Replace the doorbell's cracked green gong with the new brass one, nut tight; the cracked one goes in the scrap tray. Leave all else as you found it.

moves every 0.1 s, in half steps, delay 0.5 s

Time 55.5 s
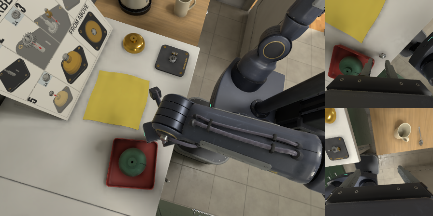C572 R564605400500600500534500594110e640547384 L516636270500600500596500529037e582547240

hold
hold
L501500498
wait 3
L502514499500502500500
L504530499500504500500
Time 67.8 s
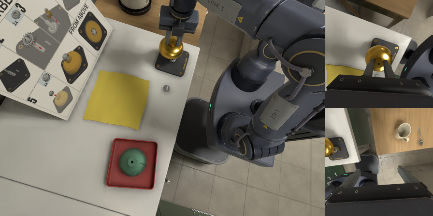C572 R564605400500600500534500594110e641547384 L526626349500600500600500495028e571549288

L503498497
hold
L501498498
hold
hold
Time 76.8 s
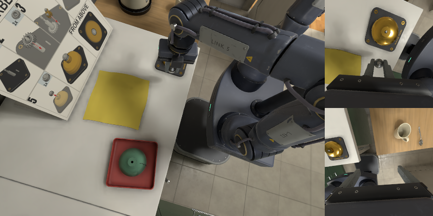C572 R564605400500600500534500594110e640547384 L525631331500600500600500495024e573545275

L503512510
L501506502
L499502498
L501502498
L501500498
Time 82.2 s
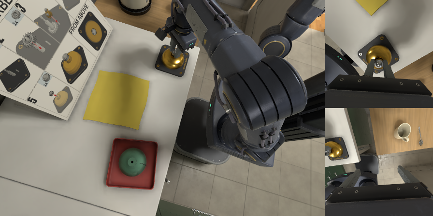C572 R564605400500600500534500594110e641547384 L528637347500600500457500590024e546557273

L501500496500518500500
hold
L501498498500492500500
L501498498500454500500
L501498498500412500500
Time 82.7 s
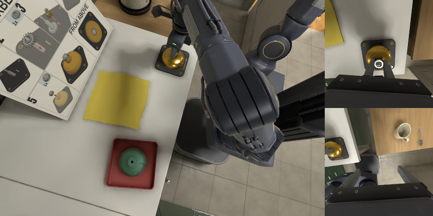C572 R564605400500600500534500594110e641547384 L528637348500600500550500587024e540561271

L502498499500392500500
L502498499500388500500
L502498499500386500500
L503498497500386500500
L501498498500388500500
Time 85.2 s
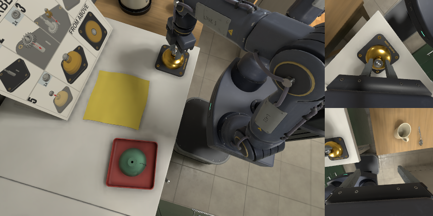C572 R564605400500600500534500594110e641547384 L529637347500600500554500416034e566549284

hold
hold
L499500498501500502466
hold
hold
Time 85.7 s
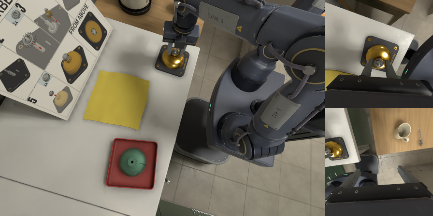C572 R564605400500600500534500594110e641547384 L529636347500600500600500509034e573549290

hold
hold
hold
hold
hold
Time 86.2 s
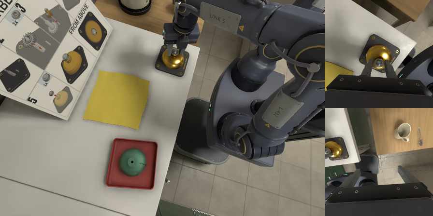C572 R564605400500600500534500594110e641547384 L529637347500600500599500513034e574548290

L501498498500546500500
L501498498500594500500
L501498498500610500500
L501498498500610500500
L503498497500614500500
L503498497500616500500
L505498497500614500500
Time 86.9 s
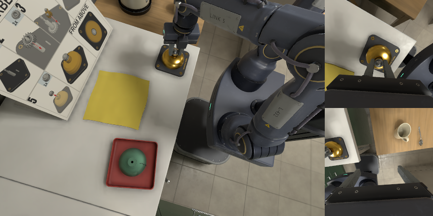C572 R564605400500600500534500594110e641547384 L529637347499600500599501489025e571549288

L505498497500612500500
L505498497500614500500
L505498495500614500500
L505498495500612500500
L505498495498612501500
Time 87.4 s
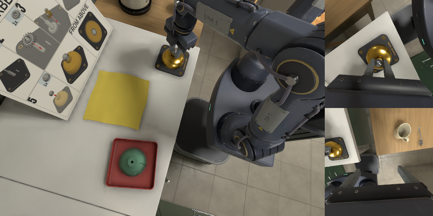C572 R564605400500600500534500594110e641547384 L528637347500600500550501414025e565549284

L505498495498612501500
L505498495498612499500
L503498495498612501500
L503498495498614501500
L503498495498612501500
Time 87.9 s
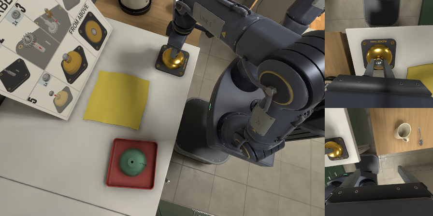C572 R564605400500600500534500594110e641547384 L528637347499600501442501419025e558551279

L503498495498612501500
L500500494500612500500
L500500494500612500500
L500500494501610502500
L500500494501612502500
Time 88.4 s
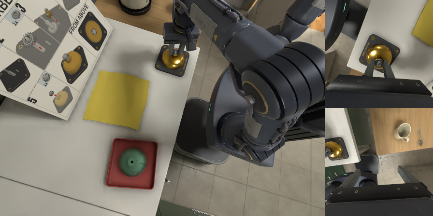C572 R564605400500600500534500594110e641547384 L528637348500600501400500500025e553553277

L499500496499612502500e468520490
L499500496499612502500
L499500496500610500500
L499500496500604500515
L499498498500566500509
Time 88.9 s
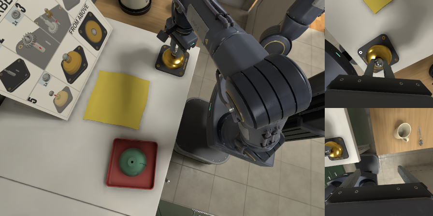C572 R564605400500600500534500594110e641547384 L529637348501600501450500586025e547557274

hold
hold
hold
L499500498
L501500498500492500500
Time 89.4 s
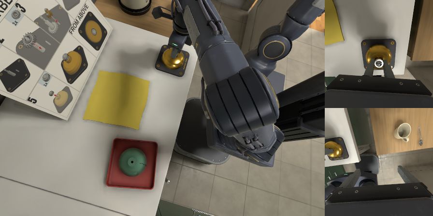C572 R564605400500600500534500594110e641547384 L529637347500600500548500588025e539562271

L501500498500454500500
L501498498500412500500
L501498498500392500500
L502500499500386500500
L504500499500386500500
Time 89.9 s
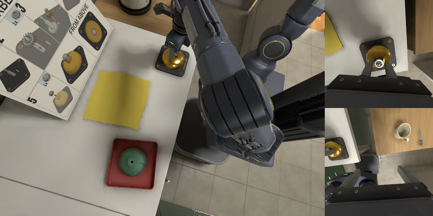C572 R564605400500600500534500594110e641547384 L528637347500600500556500583034e539562271

L503498497500390500500
L501498498500388500500
L501498498500386500500
L502496499500388500500
L502496499500388500500
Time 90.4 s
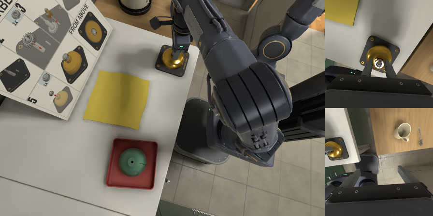C572 R564605400500600500534500594110e641547384 L528637347500600500484500599034e543558273

L502498499500388500500
L501498498500386500500
L501498498500388500500
L499500498500388500500
L499498498500386500500
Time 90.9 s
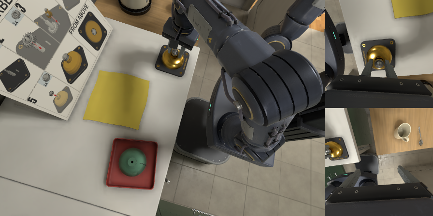C572 R564605400500600500534500594110e641547384 L529637347500600500404500527034e551554276

L499498498500388500500
L501498498500390500500
L501498498502388499500
L501498498502388499500
L501498498500386500500
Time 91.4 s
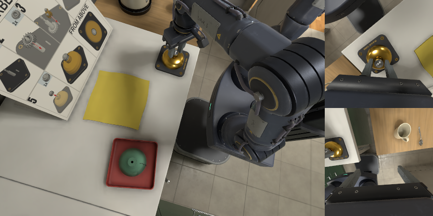C572 R564605400500600500534500594110e641547384 L528637347500600500422500438034e556552279

L502500499500388500500
L502498499500388500500
L501498498500388500500
L501498498500388500500
L501500498500390500500
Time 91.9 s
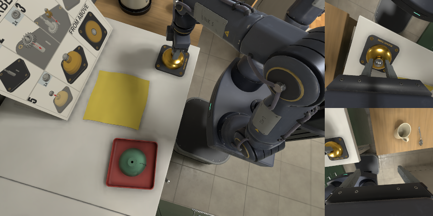C572 R564605400500600500534500594110e641547384 L528637347500600501526501403034e564549283

L501498498500396500500
L501498498500432500500
hold
hold
L501500498500500500466
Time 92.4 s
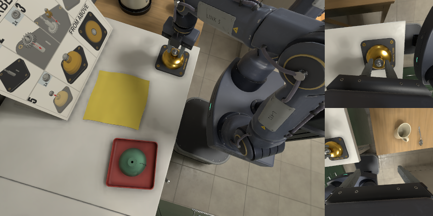C572 R564605400500600500534500594110e641547384 L528636347500600500596500473034e571548288

hold
hold
hold
L499498498
hold
hold
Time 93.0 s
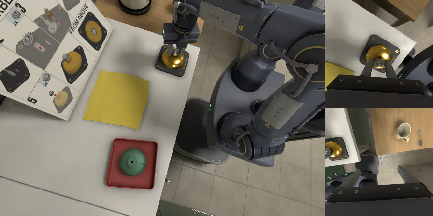C572 R564605400500600500534500594110e641547384 L528636347500600500599500513034e573548290

hold
L499498498501546502500
L499498498501594502500
L502498499501614502500
L502498499502614501500
L502498499502612499500
L501498498500614500500
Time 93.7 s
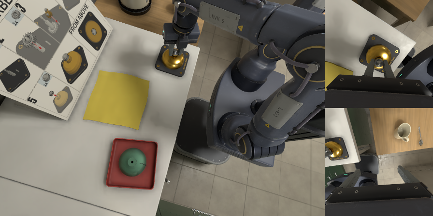C572 R564605400500600500534500594110e640547384 L529637347500600500600500510025e573548290

L501498498500610500500
L501498498500612500500
L501498498500610500500
L501498498500610500500
L503498497500612500500
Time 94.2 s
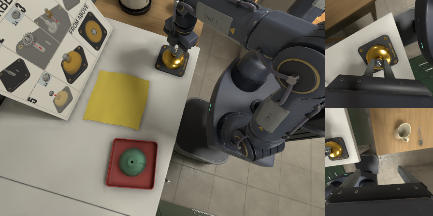C572 R564605400500600500534500594110e641547384 L528637347500600500559500419025e566549285

L503498497500614500500
L501498496500612500500
L501498496500614500500
L501500496500612500500
L501500496500612500500
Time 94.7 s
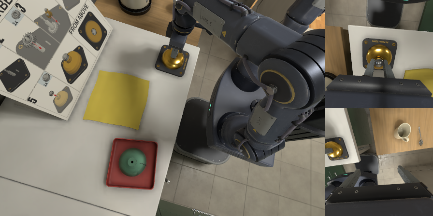C572 R564605400500600500534500594110e641547384 L528637347500600500460500408025e560550281

L501500496500612500500
L501498496500612500500
L499498496501612502500
L499498496501612502500
L499498496501612502500
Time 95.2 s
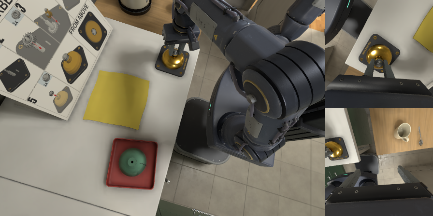C572 R564605400500600500534500594110e641547384 L528637348500600501401500489025e554553277

L499498496501612502500
L499498496501614502500
L499498498501612502500
L498498499501612502500
L498498499501604502515
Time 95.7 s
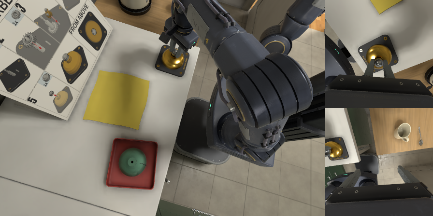C572 R564605400500600500534500594110e641547384 L529637347501600500440500580025e547556274

L498498499500568500510
L498498499500526500500
hold
L502500499501492502500
L502500499500452500500
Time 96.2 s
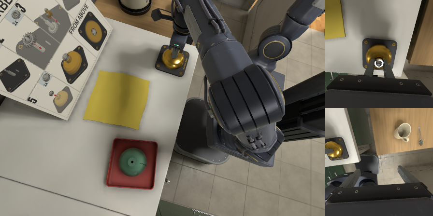C572 R564605400500600500534500594110e641547384 L529637347500600500539500592025e541560272

L502498499500410500500e514490505
L501498498500390500500
L501498498500386500500
L501500498500388500500
L501500498500386500500
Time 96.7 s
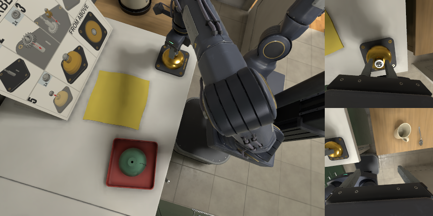C572 R564605400500600500534500594110e641547384 L528637347500600500552500585035e539562271

L503498497500388500500
L501498498500390500500
L502498499500390500500
L502498499500388500500
L502498499500386500500
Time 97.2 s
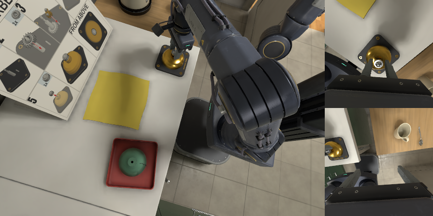C572 R564605400500600500534500594110e641547384 L528637347500600500455500589035e545558273

L501500498500388500500
L501500498500388500500
L501498498500386500500
L501496498500388500500
L501496498500388500500
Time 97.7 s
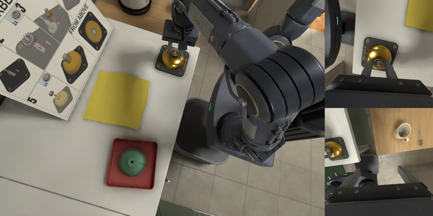C572 R564605400500600500534500594110e641547384 L528637347500600500400500506035e551554276

L501498498500386500500
L502500499501390502500
L501500498500390500500
L501500498502390499500
L499498498500388500500
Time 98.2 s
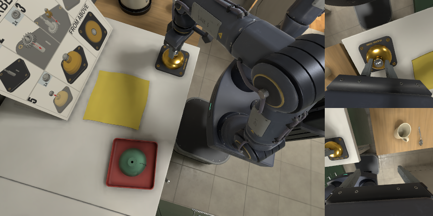C572 R564605400500600500534500594110e641547384 L528637347500600500455500411035e559551280

L501498498500386500500
L501498498500386500500
L501500498500390500500
L501500498500390500500
L503500497500398500500
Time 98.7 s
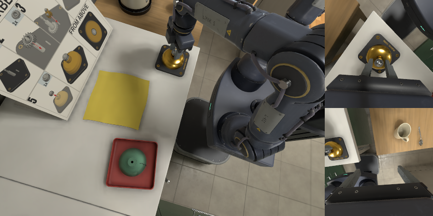C572 R564605400500600500534500594110e641547384 L528637347500600500544501410035e564550283

L503500497500434500500
L501498498501476502500
hold
L501498498500500500466
hold
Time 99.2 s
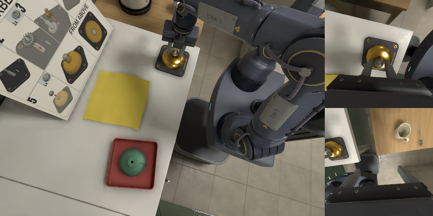C572 R564605400500600500534500594110e641547384 L528637347500600500600500493035e571549288

hold
hold
hold
hold
L499500498500548500500
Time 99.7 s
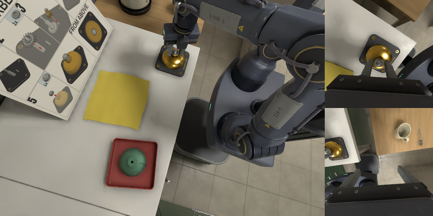C572 R564605400500600500534500594110e641547384 L529637347500600500599500513033e573548289

L499500498500594500500
L500500500500612500500
L500500500502612499500
L502500499502614499500
L502500499500612500500
L501498498501610502500
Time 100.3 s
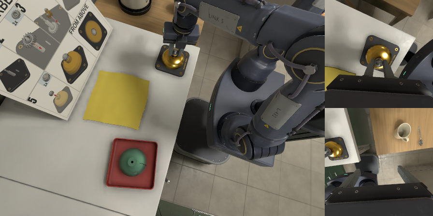C572 R564605400500600500534500594110e641547384 L529637347500600500599500489025e572548289

L503498497500612500500
L503498497500614500500
L503498497500612500500
L503498497500614500500
L503498497500612500500
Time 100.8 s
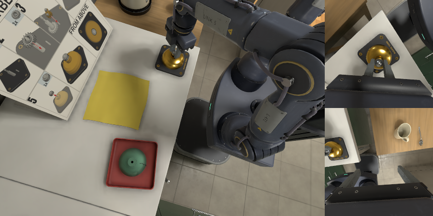C572 R564605400500600500534500594110e640547384 L528637347500600500541500409025e565549284

L503498497500610500500
L503498495500612500500
L503498495500614500500
L501498496498614501500
L503498495498612501500
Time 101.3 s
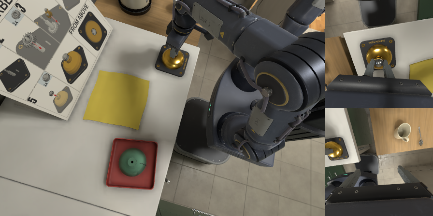C572 R564605400500600500534500594110e641547384 L528637347499600501441500419025e559551280

L503500495500612500500
L501498496500610500500
L500498494500614500500
L498498494501612502500
L498498494501612502500
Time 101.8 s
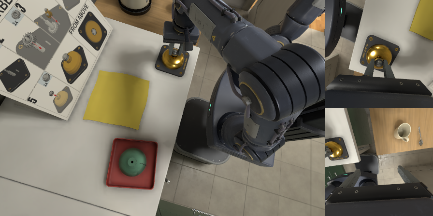C572 R564605400500600500534500594110e641547384 L528637348500600501401500511025e552553277

L499498496501614502500
L499498496501614502500
L499496498501610502500
L499496498501606502514
L499496498501566502510
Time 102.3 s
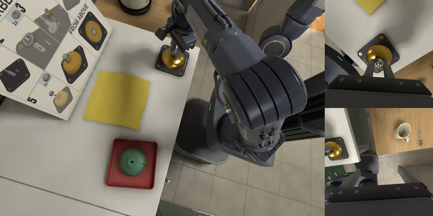C572 R564605400500600500534500594110e641547384 L529637347501600500468500595025e545558273

L499496498501524502500
L502498499
hold
hold
L501500498500492500500
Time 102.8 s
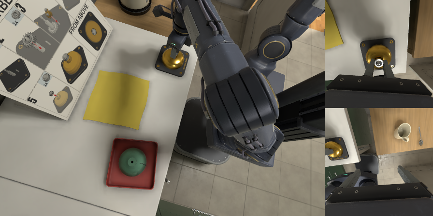C572 R564605400500600500534500594110e641547384 L529637347500600500553500585026e540561271

L501500498500454500500
L502498499500412500500
L504498499502390499500
L501500498502390499500
L501498498500388500500
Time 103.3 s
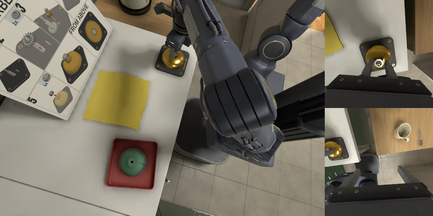C572 R564605400500600500534500594110e641547384 L529637347500600500556500583035e539562271

L502498499499388498500
L502498499500388500500
L501500496500386500500
L501500496500386500500
L501498498500390500500
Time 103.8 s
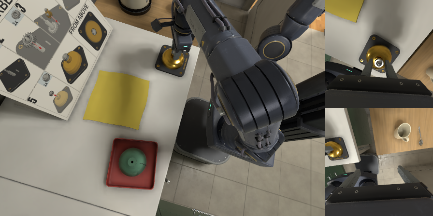C572 R564605400500600500534500594110e641547384 L529637347500600500475500597035e544558273

L502498499500386500500
L502498499500386500500
L499498498500388500500
L499498498502388499500e515494509
L499500498502386499500
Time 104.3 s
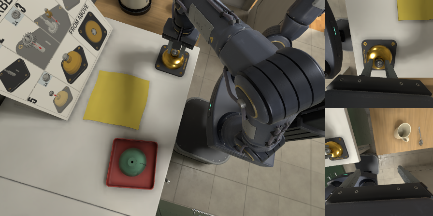C572 R564605400500600500534500594110e641547384 L529637347500600500404500527035e551554276

L501500498500388500500
L501498498500390500500
L501498498500388500500
L501498498500388500500
L501498498500386500500
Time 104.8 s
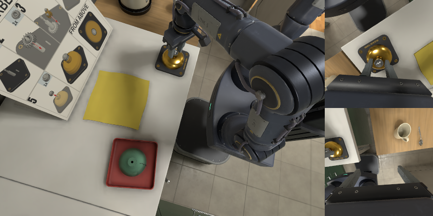C572 R564605400500600500534500594110e641547384 L528637347500600501429500429035e556552279

L501498498500390500500
L501500498500388500500
L502500499500386500500
L501500498500386500500
L501500498500386500500
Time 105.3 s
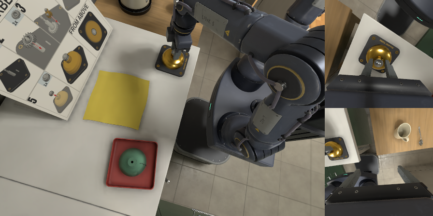C572 R564605400500600500534500594110e641547384 L528637347500600500525500403035e562550282

L501498498502394501500
L502498499501436502500
L501498498500474500500
hold
L501498498500500500466
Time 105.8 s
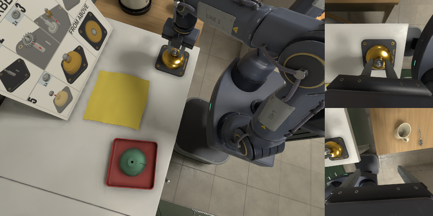C572 R564605400500600500534500594110e641547384 L529637347500600500596500473035e569549287

L502498499500502500500
hold
L501500498
hold
hold
